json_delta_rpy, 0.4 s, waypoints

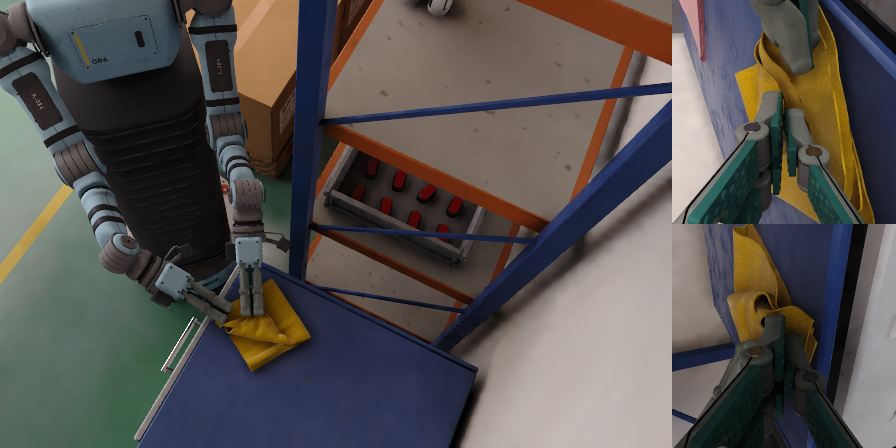R 653 57 1130, 61 67 -43, -29 -32 -90, 0. L 666 119 1137, 84 -21 -49, -48 12 -87, 1. Camera 1025 68 2367, -36 21 -91, 33 94 8

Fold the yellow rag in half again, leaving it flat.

{"right": {"position": {"x": 0.1, "y": 0.7, "z": -3.2}, "rotation": {"roll": -0.2, "pitch": 0.4, "yaw": 0.1}}, "left": {"position": {"x": 3.7, "y": -0.6, "z": 6.8}, "rotation": {"roll": 0.4, "pitch": 2.3, "yaw": 0.5}}}
